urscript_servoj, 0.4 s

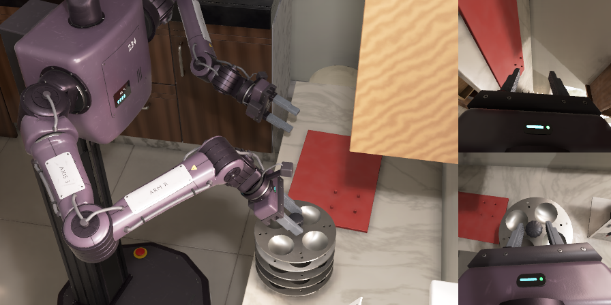R joints 68 42 -67 104 -66 -34 -67, 590 -92 188, 58 23 -78, 37 -93 0, 46. L joints -45 70 -13 132 39 -16 -47, 442 268 145, 96 -14 -26, 26 -4 97, 60. Torso joints 780. Base. Camera 931 -1077 1387, -33 65 -69, 91 41 -4
servoj([1.1870, 0.7350, -1.1669, 1.8224, -1.1479, -0.5996, -1.1648]) # right
rq_move(148) # right
servoj([-0.7877, 1.2145, -0.2353, 2.3107, 0.6798, -0.2789, -0.8229]) # left
rq_move(115) # left
set_torso([0.780])
set_base([0.000, 0.000, 0.0000])

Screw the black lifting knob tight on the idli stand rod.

servoj([1.3113, 0.6340, -1.2170, 1.6624, -1.3323, -0.4343, -1.1852]) # right
servoj([-0.7858, 1.2130, -0.2370, 2.3092, 0.6788, -0.2781, -0.8233]) # left
set_base([0.000, 0.000, 0.0003])
